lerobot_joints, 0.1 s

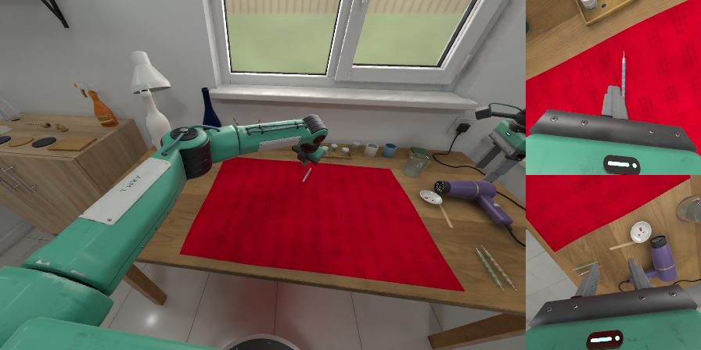R joints 111 66 -101 79 97 -99 -61, 606 -547 978, 0 0 -100, 96 -27 0, 50. L joints 89 0 -95 59 72 -72 29, 764 -83 837, 39 -3 -92, -52 -83 -19, 0. Torso joints 508. Camera 139 8 1307, 74 10 -66, 13 -99 0
{"right_j1.pos": 110.8, "right_j2.pos": 65.9, "right_j3.pos": -101.4, "right_j4.pos": 79.2, "right_j5.pos": 96.7, "right_j6.pos": -98.9, "right_j7.pos": -61.1, "right_grip.pos": 46, "left_j1.pos": 89.1, "left_j2.pos": -0.1, "left_j3.pos": -94.8, "left_j4.pos": 58.6, "left_j5.pos": 72.1, "left_j6.pos": -72.5, "left_j7.pos": 28.5, "left_grip.pos": 0, "t1.pos": 508.4}

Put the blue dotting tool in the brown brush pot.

{"right_j1.pos": 110.8, "right_j2.pos": 65.9, "right_j3.pos": -101.4, "right_j4.pos": 79.2, "right_j5.pos": 96.7, "right_j6.pos": -98.9, "right_j7.pos": -61.1, "right_grip.pos": 46, "left_j1.pos": 88.3, "left_j2.pos": -0.3, "left_j3.pos": -94.2, "left_j4.pos": 57.8, "left_j5.pos": 72.8, "left_j6.pos": -72.6, "left_j7.pos": 29.3, "left_grip.pos": 27, "t1.pos": 508.3}
